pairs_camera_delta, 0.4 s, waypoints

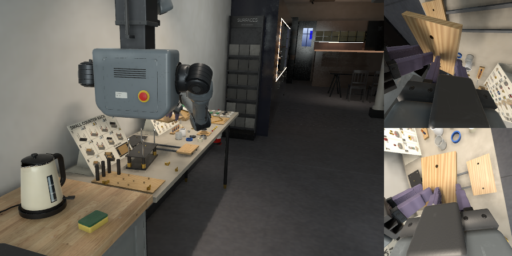R -118 -73 2001, -7 64 77, 87 42 -27, 38. L -179 -87 2038, 53 75 39, -69 12 71, 37. Base. Camera 690, 2 -96 -26

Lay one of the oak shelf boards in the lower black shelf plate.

R: position x=-11 y=-4 z=+2 rotation rx=+1.3 ry=-1.6 rz=+1.3 grip=-5 | L: position x=+13 y=+2 z=-8 rotation rx=-1.1 ry=+1.9 rz=-1.5 grip=-4 | base forward=-14 left=-7 turn_left=+1.4
